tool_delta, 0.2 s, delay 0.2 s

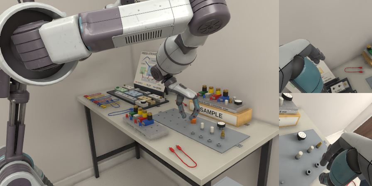R 208 410 943, 2 100 -8, 86 -6 -50, 17, tips 21 40 153, 34 77 154, 9 77 154. L 50 47 1352, 1 100 0, -79 0 -62, 119, tips 22 14 152, 30 -130 154, 6 -130 154. Camera 1372, -2 29 96, 100 7 0

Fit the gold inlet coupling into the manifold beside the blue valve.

R520610513497503463501t500500500i500500500m500500500 L501500500500500500500
